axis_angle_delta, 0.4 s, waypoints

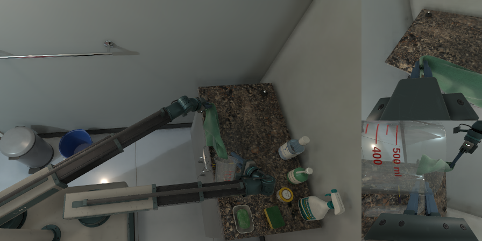R 227 -822 993, 74 26 -63, 67 -17 72, 12. L 532 -754 982, 32 -67 -67, -90 -44 0, 9. Camera -75 -442 2075, 43 -12 -90, -12 -99 7

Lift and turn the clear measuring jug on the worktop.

right position: -0.3 0.1 0.0; rotation: 0.08 0.00 1.00 0.9; gripper: 0.0
left position: 1.4 0.2 0.6; rotation: -0.69 -0.43 0.59 2.4; gripper: 0.4
